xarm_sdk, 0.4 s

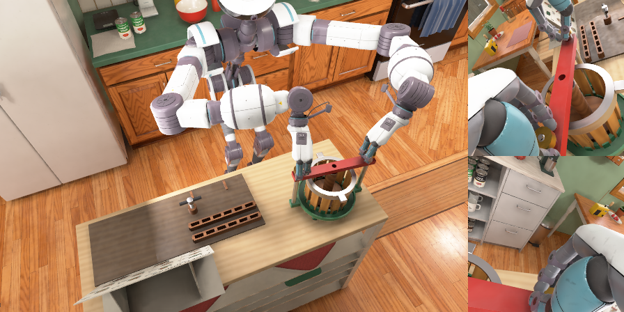R 789 -71 271, 0 0 -100, 90 -44 0, 5, tips 33 49 150, 33 67 153, 9 82 155. L 822 194 269, -1 0 -100, -38 93 0, 26, tips 23 -36 153, 34 -82 156, 8 -84 155. Base. Camera 1396 -501 1252, -60 18 -78, 36 93 -6
right.set_servo_cartesian([789.1, -71.5, 271.4, 179.8, -0.3, 63.9])
right.set_gripper_position(34)
right.move_thumb(33.5, 49.3, 150.4)
right.move_index(33.1, 67.4, 152.7)
right.move_middle(9.1, 81.6, 154.6)
left.set_servo_cartesian([821.7, 193.9, 269.3, 179.8, -0.5, -157.9])
left.set_gripper_position(188)
left.move_thumb(23.0, -36.0, 153.0)
left.move_index(34.5, -81.7, 155.6)
left.move_middle(8.0, -83.6, 154.7)
base.move(0.0, 0.0, 0.0)

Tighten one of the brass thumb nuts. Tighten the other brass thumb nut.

right.set_servo_cartesian([786.3, -77.9, 272.2, 180.0, -0.1, 63.7])
right.set_gripper_position(0)
right.move_thumb(24.5, 62.6, 145.5)
right.move_index(31.3, 60.5, 149.8)
right.move_middle(8.6, 68.8, 150.0)
left.set_servo_cartesian([820.4, 192.7, 270.8, 180.1, -0.2, -119.6])
left.set_gripper_position(314)
left.move_thumb(22.0, -26.3, 153.0)
left.move_index(33.0, -93.3, 153.8)
left.move_middle(8.8, -94.7, 154.0)
base.move(0.1, 0.1, 0.0)
